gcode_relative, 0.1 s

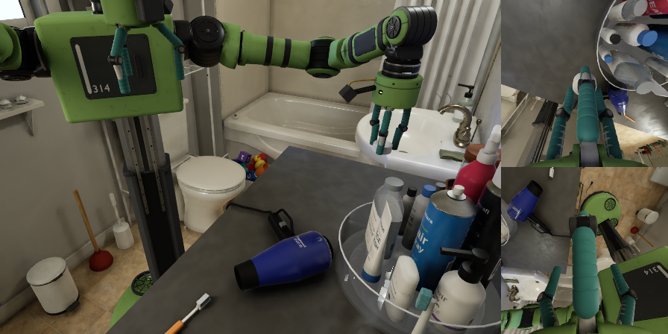R 343 69 366, 0 0 -100, 0 -100 0, 102. L 399 526 209, 0 -1 -100, 98 22 0, 37. Camera 896 98 515, -83 23 -52, 27 96 -1

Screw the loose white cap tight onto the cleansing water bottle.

T1 G91 G1 X0.0 Y0.0 Z0.0 A0.0 B0.0 C0.0 S102.0
T2 G91 G1 X10.0 Y-5.3 Z7.4 A-0.1 B0.2 C2.8 S0.0
